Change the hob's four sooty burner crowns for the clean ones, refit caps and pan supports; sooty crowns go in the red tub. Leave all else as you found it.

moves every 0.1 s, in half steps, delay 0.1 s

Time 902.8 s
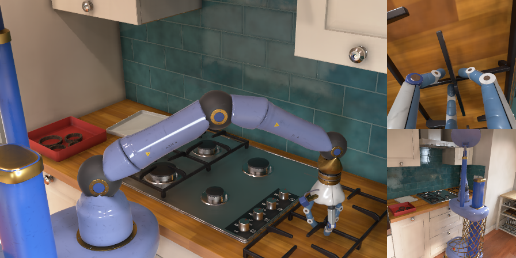C525 R586714543500600500493500600029t500479647i520512647m480512646e511620535

Rt500505500i495497500m504498500
Rt500505500i495497500m504498500
Rt500505500i494498500m504497500
Rt500505500i494498499m505497500
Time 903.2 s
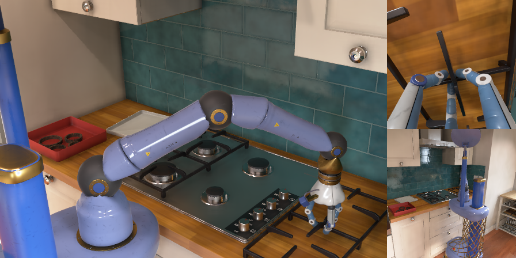C525 R586714543500600500493500600019t500485647i516508647m484509647e511620535

Rt500505500i497500499m505498500
Rt500505500i498500499m501500499
Rt500505500
Rt500505500
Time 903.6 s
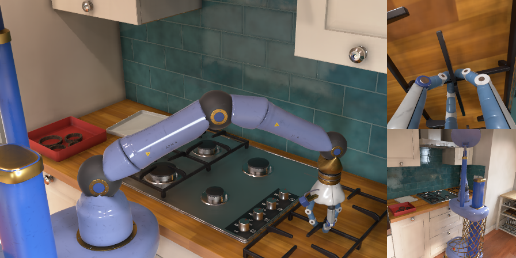C525 R586714543500600500493500600013t500491647i516508648m485508647e511620535

Rt500505497i490495495m510495496
Rt500515490i476487485m524487486
Rt500524482i466481473m534481474
R500496498504502498500t500525480i465481470m535481470
R500492498516502499500t500523483i468483474m533483474
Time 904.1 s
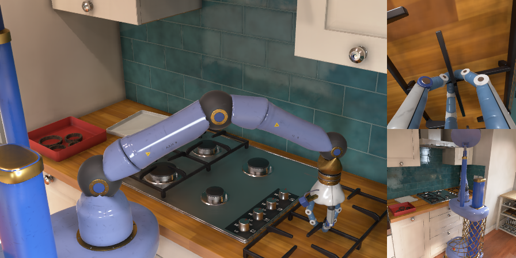C525 R586714544500600500493500600007t500494646i513506646m487506646e511620535

R500486496524500500500t500518488i473486480m528485480
R501476494526500500500t500521486i470485477m531484477
R500464496520500500500t500523483i467483473m534482472
R500452496t500524482i466483471m535481470
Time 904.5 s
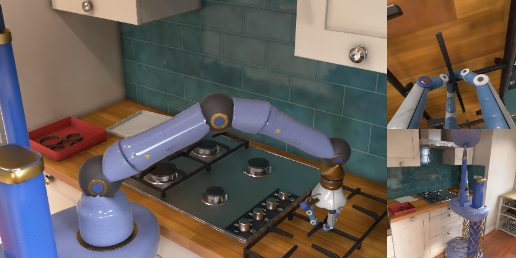C525 R586713543499599514494486599007t500494645i513506646m487507646e511620528

R500434498504500500500
R498428500
R496438500i465483471
R498452500
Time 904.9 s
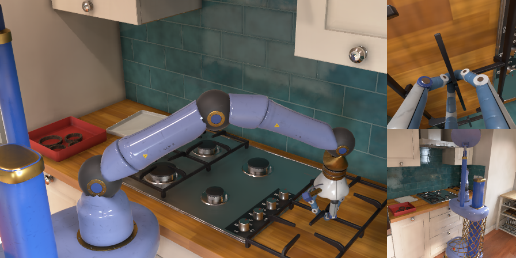C525 R586703543499598518494482598007t500495645i513506646m487507646e509616526

R498466500
hold
R498488498
hold
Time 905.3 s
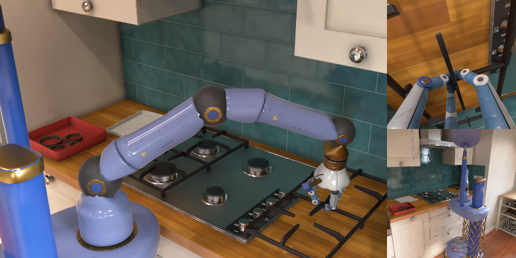C525 R586697543499598518494482598007t500495645i513506646m487507646e508614526

hold
R482490522
R464490547
R446490569
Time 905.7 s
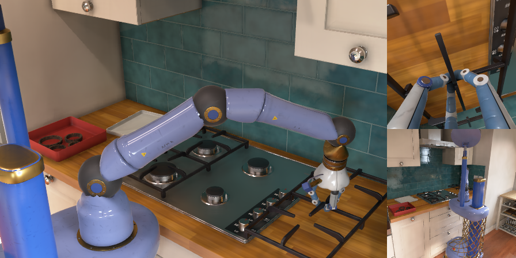C525 R585697544499598518494482598007t500495645i513505646m487506646e507613527

R436490581
R434492584
R434490584
R432490584t500523483i465484471
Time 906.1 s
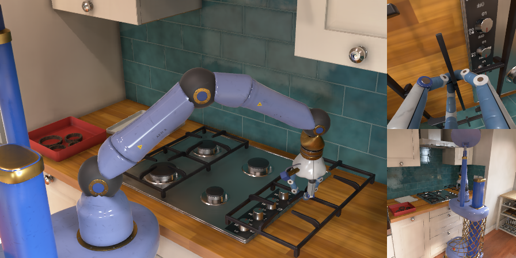C525 R573698561499598518494482598007t500495645i513506646m487506646e499604533

R430490584
R430490586
R434486586
R436486585502498500500
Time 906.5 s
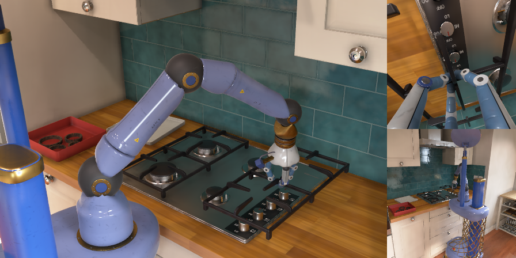C525 R558698579499598518494482598007t500495645i513506646m487507646e492597541

R434488584
R434488584
R434486584
R439486579
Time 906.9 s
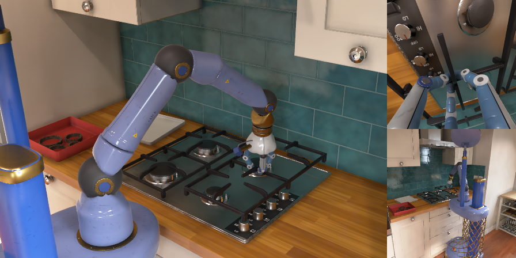C525 R544697597499598518494482598007t500495645i512506646m487506646e485594548

R446490569
R459492553
R471492534
R485492515t499522484i465484471m535481469
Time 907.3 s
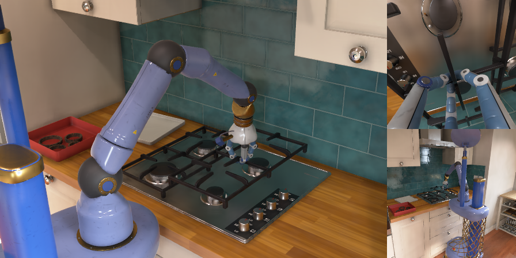C525 R533697612499598518494482598006t500495645i512506646m487507646e481593554

hold
R500490498
hold
hold
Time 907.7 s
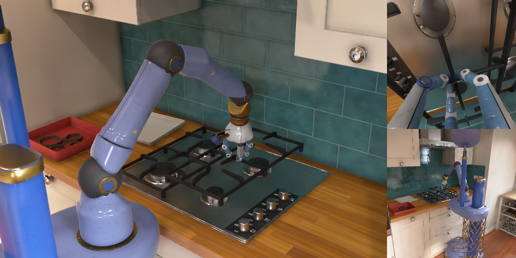C525 R531697614499598518494482598006t500495645i512506646m487506646e480593555

hold
hold
hold
hold
R498488498
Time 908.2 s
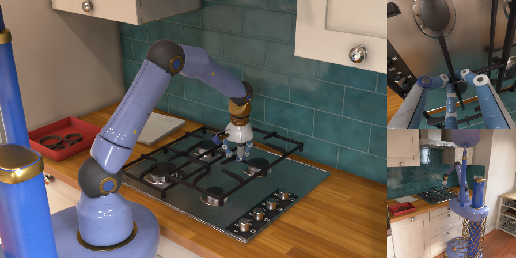C525 R531697614499598518494481598006t500495645i512506646m487506646e480593555

hold
R498490498
hold
R498494498
R500508498t499522485i465485471m536482469
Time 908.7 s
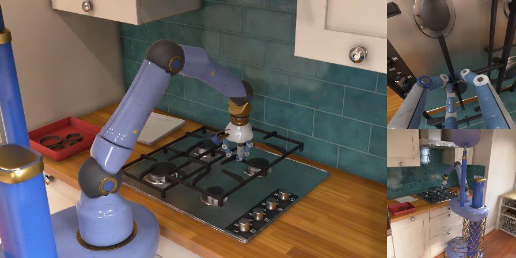C525 R531697614499598518494481598006t500495645i512506646m487506646e480593555

R500524498
R500534498
R498534498
R498528498
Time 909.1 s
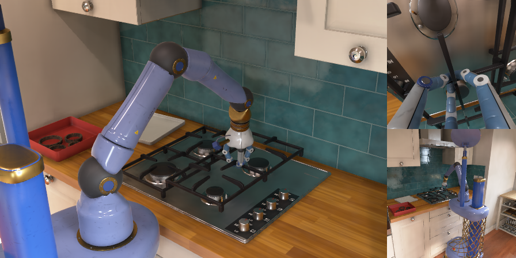C525 R531703615499598519494481598006t500495645i512506646m487507646e482596556

R498520498500500500500
R500514500490500499500
R500510502480500498500
R500504504476500498500t499521485m536482468
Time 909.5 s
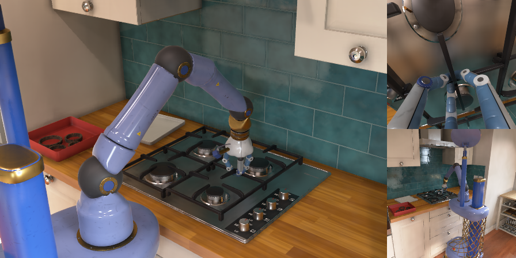C525 R531710614499599516494484599006t500495645i512506646m487507646e485599559

R498500502476500498500t499521485
R498494500484500499500t499522485
R498500500t499517489i472487480m529485478
Rt500506497i489495495m511495495
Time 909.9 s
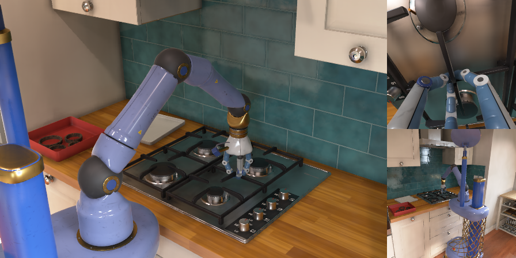C525 R531713615500600500493500600007t500495645i512506646m487506646e483603567

Rt500499500i500501500m500501500
Ri501501500m499501500
Rt500499499i501501499m499501499
Rt500498499i501501499m499501499
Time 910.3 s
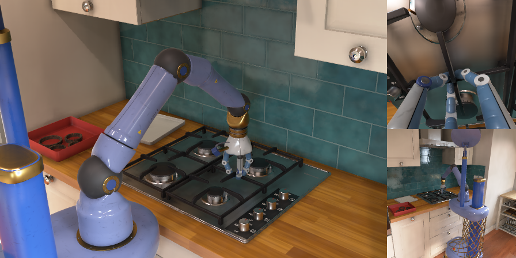C525 R531712615500600500493500600012t500492646i515508647m484508647e484603568

Rt500492500i504502499m497502499
Rt500484501i510506500m491506500
Rt500481501i514509500m485510499
Rt500482501i514509500m486509500
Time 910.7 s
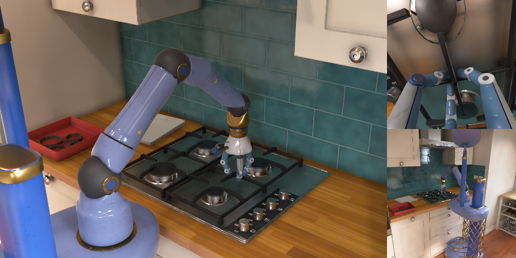C525 R531712615500600500493500600029t500480646i521511646m479512646e483603568

Ri508505500m492505500
Rt500494500i503502500m499501500
R500496500
R500482500t500499500m501500500e490494501
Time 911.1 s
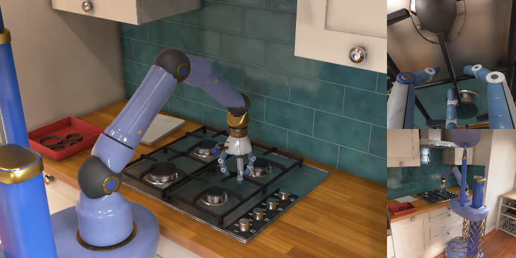C525 R531712615500600500493500600055t500466646i531518646m469518646e483603568

R500466500
R498452500
R500448500
R500458500
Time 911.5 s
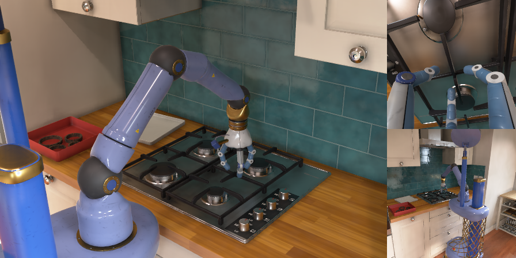C525 R531705614500600500493500600055t500465646i531518646m470518646e481600566

R500472500
R500486500
R500494500
hold
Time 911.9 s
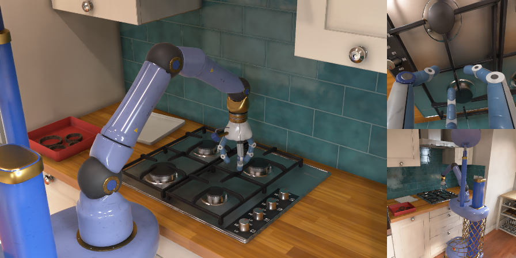C525 R531700614500600500493500600055t500465646i531518646m470518646e479598565

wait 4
R502500500
hold
R500500500
hold
hold
R500478500
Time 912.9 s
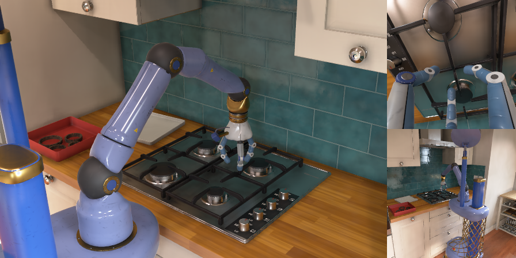C525 R531700615500600500493500600055t500465646i531518646m470518646e479598565

R500452500
R493428493
R483414486
R468414473
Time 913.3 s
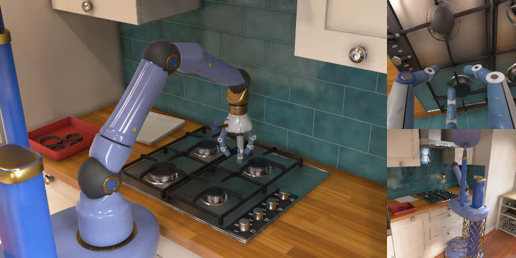C525 R531691614501600500493500600055t500465646i531518646m470518646e476595562

R451426461t500496500i503502500m497501500
R438448448t500491500i507504500m492504500
R431466440t500486500i512507500m488507500
R428482433t500484500i514508500m485509500
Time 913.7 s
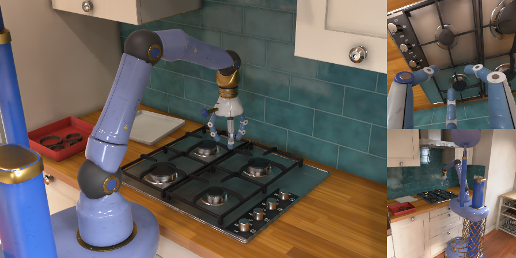C525 R521675607501600500493500600062t500461647i534519646m467519646e466585553

R426494435t500483500i516509500m484509500
R431500440t500486500i513507500m487507500
R439502444
R455502460
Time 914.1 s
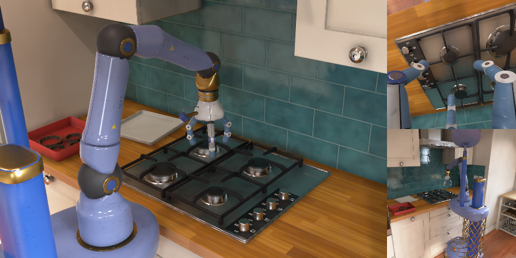C525 R506673593501600501493499600102t500441647i551529647m449529646e452578540

R468502473i501501500m499501500
R483502486
hold
hold
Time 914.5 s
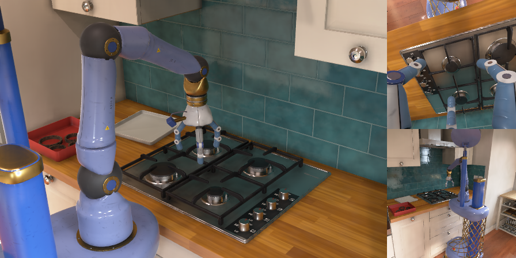C525 R499673586501600500493500600110t500437647i554531647m446531646e445577535

hold
hold
hold
hold
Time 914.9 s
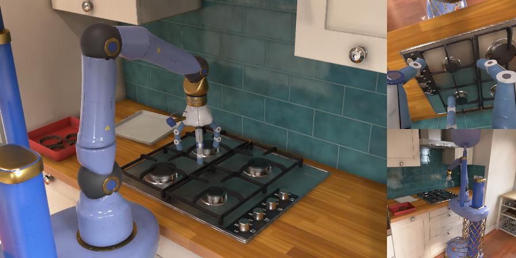C525 R499674586500600500493500600110t500437647i554531647m446531646e445577535

hold
hold
hold
hold
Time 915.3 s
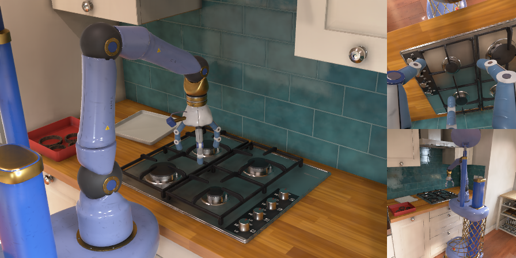C525 R499674586500600500493500600110t500437647i554531647m446531646e445577535

hold
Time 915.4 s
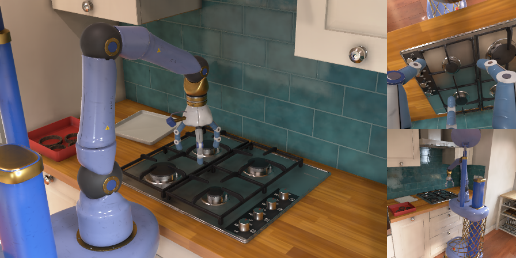C525 R499674586500600500493500600110t500437647i554531647m446531646e445577535

hold
hold
hold
hold
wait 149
done
